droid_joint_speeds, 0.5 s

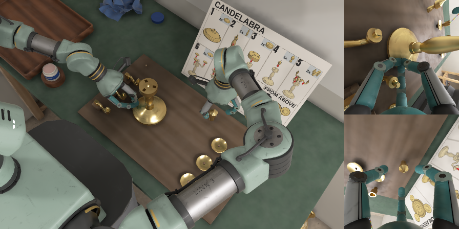R joints 96 22 -109 79 -107 89 -143, 573 -122 104, 0 0 -100, 99 -14 0, 67, tips 0 -42 146, 36 21 146, -36 21 146. L joints 63 57 -90 119 -116 37 -21, 439 115 43, 23 -68 -69, 22 -66 72, 0, tips 0 5 146, 5 -4 146, -5 -4 146. Torso joints 360. Base. Camera 73 -321 1011, 38 28 -88, 64 -77 3

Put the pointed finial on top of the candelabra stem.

[-0.06, -0.04, -0.01, -0.07, -0.01, -0.04, 0.00, 0.60, 0.000, 0.006, 0.000, -0.007, -0.005, 0.000, 0.008, -0.007, 0.000, 0.00, 0.00, 0.00, 0.00, 0.00, 0.00, 0.00, 0.69, 0.000, 0.000, 0.000, 0.000, 0.000, 0.000, 0.000, 0.000, 0.000, 0.000, 0.000, 0.000, 0.000]
